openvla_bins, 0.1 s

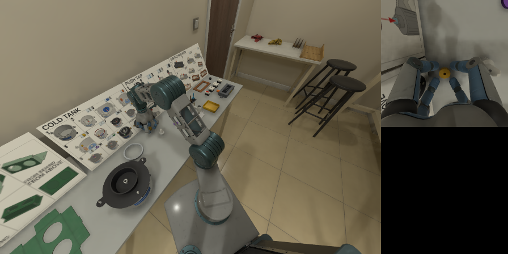R -278 5 855, 0 64 77, 17 76 -63, 41, tips 0 -30 157, 30 0 157, 0 30 157, -30 0 157. Base. Camera 679, 0 -64 -77

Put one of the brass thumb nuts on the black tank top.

128 128 128 128 128 128 52 128 128 128 128 128 128 128 128 128 128 128 128 128 128 128
